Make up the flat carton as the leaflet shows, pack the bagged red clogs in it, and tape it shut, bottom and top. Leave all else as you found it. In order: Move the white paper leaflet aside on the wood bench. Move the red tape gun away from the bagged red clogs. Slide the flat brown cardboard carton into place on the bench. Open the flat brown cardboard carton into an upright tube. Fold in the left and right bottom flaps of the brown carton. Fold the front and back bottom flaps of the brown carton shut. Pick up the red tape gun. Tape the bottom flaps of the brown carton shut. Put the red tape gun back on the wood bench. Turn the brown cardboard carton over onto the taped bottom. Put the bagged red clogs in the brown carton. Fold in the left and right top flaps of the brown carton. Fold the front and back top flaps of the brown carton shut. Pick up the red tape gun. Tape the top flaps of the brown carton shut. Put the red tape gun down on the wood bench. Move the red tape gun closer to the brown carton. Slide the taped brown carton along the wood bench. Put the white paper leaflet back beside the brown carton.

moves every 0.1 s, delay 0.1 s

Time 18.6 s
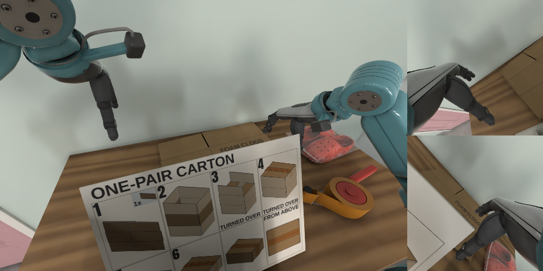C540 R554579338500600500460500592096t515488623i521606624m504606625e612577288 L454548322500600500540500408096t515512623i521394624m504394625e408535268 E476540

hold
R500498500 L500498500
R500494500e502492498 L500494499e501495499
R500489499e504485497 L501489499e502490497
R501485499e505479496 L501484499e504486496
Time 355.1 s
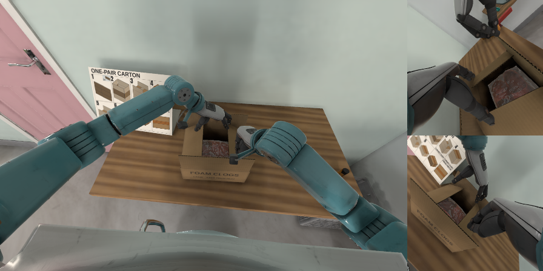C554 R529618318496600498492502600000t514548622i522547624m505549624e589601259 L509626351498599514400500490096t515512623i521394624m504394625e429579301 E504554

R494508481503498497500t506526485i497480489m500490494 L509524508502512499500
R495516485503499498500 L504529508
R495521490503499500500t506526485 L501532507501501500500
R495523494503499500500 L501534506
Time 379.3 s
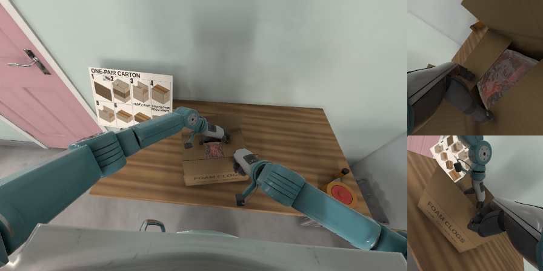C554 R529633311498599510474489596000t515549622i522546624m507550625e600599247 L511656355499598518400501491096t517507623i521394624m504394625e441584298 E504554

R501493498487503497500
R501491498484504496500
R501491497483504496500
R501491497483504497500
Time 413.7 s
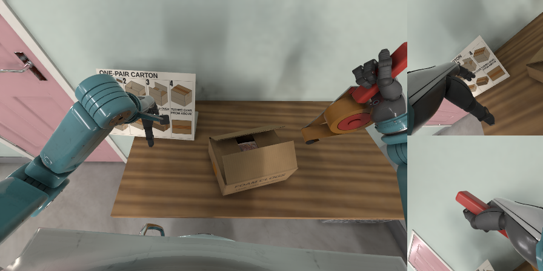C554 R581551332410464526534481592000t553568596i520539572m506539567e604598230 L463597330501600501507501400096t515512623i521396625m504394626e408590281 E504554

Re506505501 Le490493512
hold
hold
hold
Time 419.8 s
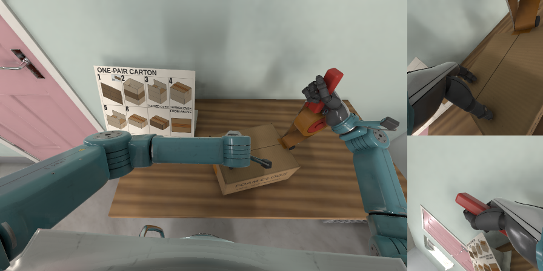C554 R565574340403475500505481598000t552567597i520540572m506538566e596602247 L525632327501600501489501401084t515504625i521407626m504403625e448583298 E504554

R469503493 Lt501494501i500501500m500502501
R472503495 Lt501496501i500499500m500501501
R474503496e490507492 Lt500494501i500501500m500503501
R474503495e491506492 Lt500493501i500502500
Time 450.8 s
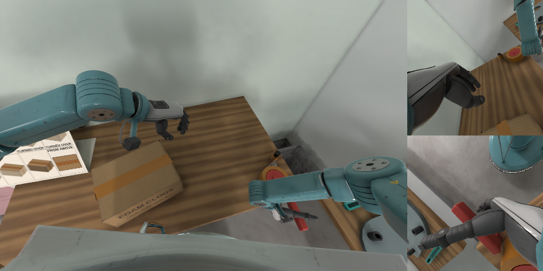C554 R588669285598517507485596476096t574474600i523605617m504617619e589585281 L480597323506600505422507438021t515471624i521435626m504435625e389566287 E504554

R497460493i501505500m501505500
R502453494i500505500m501505500e522475507
R503455495i500505499m500505499
R502472497i500505499m500505499
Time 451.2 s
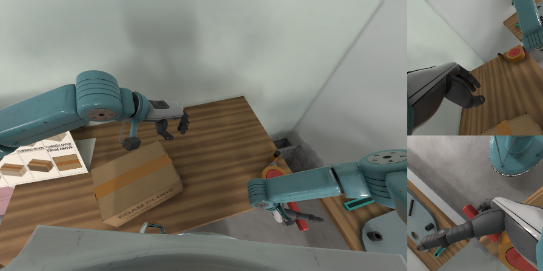C554 R585655282598518508484596477096t574473600i523612617m504624619e595578283 L480597323506600505422508438021t515471624i521435626m504435625e389566287 E504554

R501490499i500505499m500505499
Ri500504499m500505499
Ri500504499m500505499
Ri500504499m500504499
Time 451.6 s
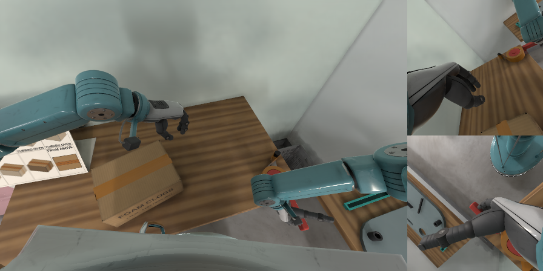C554 R585648281598517507485596476096t574473600i523618616m504631618e598574283 L480597323506600505422507438021t515471624i521435626m504435625e389566287 E504554

R500500500t494498503i500505498
Rt480494506i499505496m500500497
Rt458491507i498506494m500498495
Rt453490503i498506494m500492496
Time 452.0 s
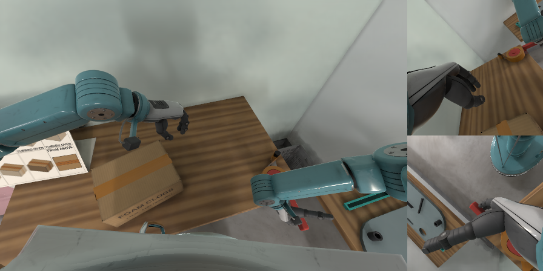C554 R585648281598517507485596476096t563470605i523624613m504634616e598574283 L480597323506600505422507438021t515471624i521435626m504435625e389566287 E504554

Rt462496501i499505495m500500494
Rt479499498m500502495
Ri500501499m500502496
Rt496500498
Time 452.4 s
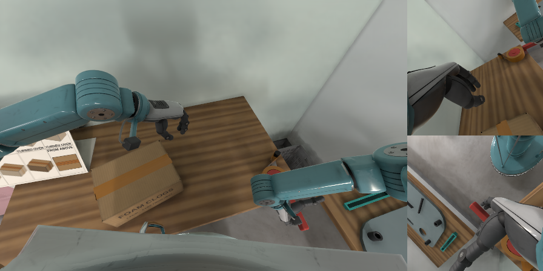C554 R585648281598517507485596476096t518464607i521630607m504632609e598574283 L480597323506600505422507438021t515471624i521435626m504435625e389566287 E504554

R496500501501501501500
R477502505508503507500
R457504510515506514500
R447503511518509518500
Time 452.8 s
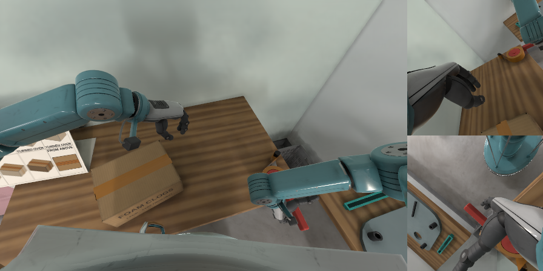C554 R579649283597523506478596485096t516464606i521630607m504631608e597575284 L480597323506600505422507438021t515471624i521435626m504435625e389566287 E504554

R446501510518510518500
R450499511517512518500
R453497513516513518500e490502504
R457494513515515517500
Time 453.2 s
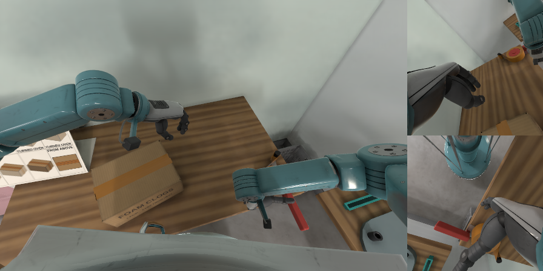C554 R556650288588547500453587515096t515464606i521630607m504631608e592578285 L480597323506600505422507438021t515471624i521435626m504435625e389566287 E504554

R460492514514516517500
R464492514513517516500
R468491516513518516500
R473489517513519515500
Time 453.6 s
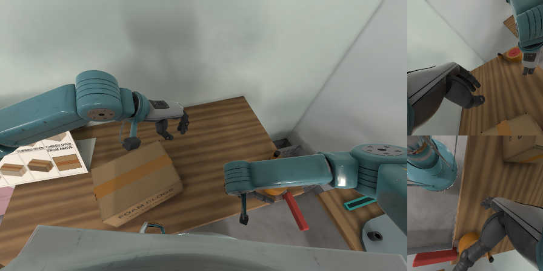C554 R539647293573568492442568544096t515464606i521630607m504631608e588579286 L480597323506600505422507438021t515471624i521435626m504435625e389566287 E504554

R477487517512520514500
R482486517511520514500
R487487518511521514500
R493489519510522513500
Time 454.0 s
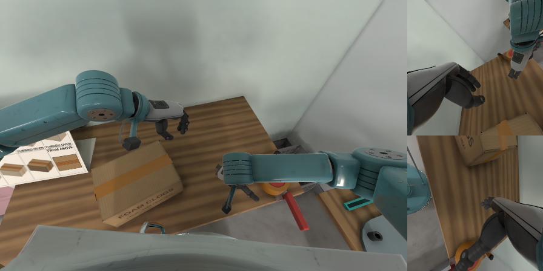C554 R529642301554583486447546571096t515464606i521630607m504631608e588581285 L480597323506600505422507438021t515471624i521435626m504435625e390566287 E504554

R497490519509522511500e506501496
R501490518509523510500e507500496
R505490518509524510500
R511492517508524510500
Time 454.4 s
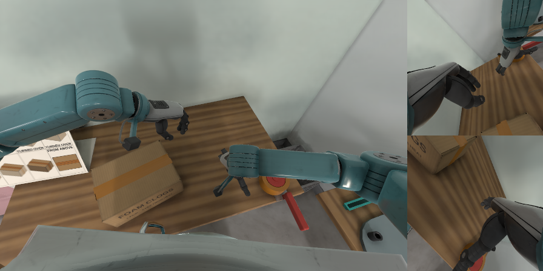C554 R528638309533593483469527591096t515464606i521630607m504631608e591581282 L480597323506600505422507438021t515471624i521435626m504435625e390566287 E504554

R515494517508524509500
R520495515507525508500
R523496514507525507500
R527498512507525506500
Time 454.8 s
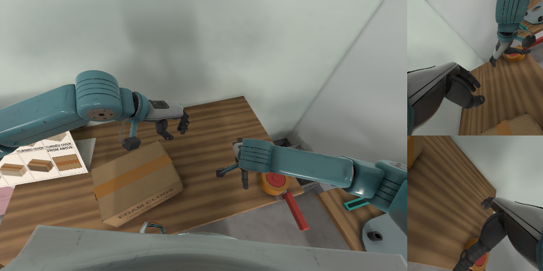C554 R534635316514598485502515599096t515464606i521630607m504631608e596583278 L480597323506600505422508438021t515471624i521435626m504435625e389566287 E504554

R531500508506526505500e515501487
R536502505506527504500e516500485
R539503502506526502500e517500482
R542504497506526501500e517500480
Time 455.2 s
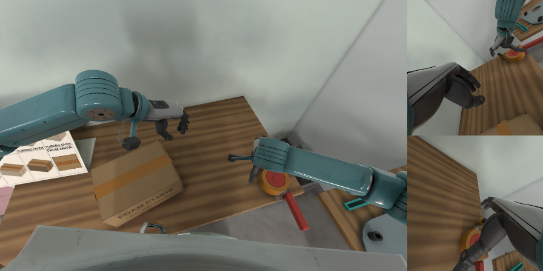C554 R548635319503600491539507592096t515464606i521630607m504631608e603584271 L480597323506600505422507438021t515471624i521435626m504435625e389566287 E504554

R542505494505525501500e517499481
R527504496503516500500
R510502499
hold
